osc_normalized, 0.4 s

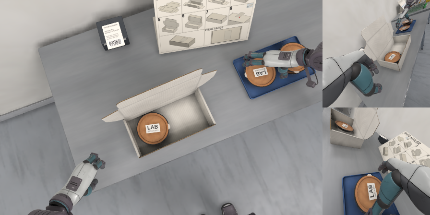R 788 -355 72, 3 1 -100, 69 72 3, 119, tips 22 -25 145, 30 141 146, 6 142 147. L 654 425 193, 0 -11 -99, -78 62 -7, 37, tips 21 -29 153, 30 -87 155, 6 -87 154. Base. Camera 636 189 1079, 17 -7 -98, -39 -92 0

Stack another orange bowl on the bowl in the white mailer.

[-0.023, 0.009, -0.178, 0.000, 0.000, 0.000, -0.99, -0.009, -0.027, -0.016, 0.000, 0.031, -0.019, 0.000, 0.025, -0.019, 0.000, 0.000, 0.000, 0.000, 0.000, 0.000, 0.37, 0.000, 0.000, 0.000, 0.000, 0.000, 0.000, 0.000, 0.000, 0.000, 0.000, 0.000, 0.000]
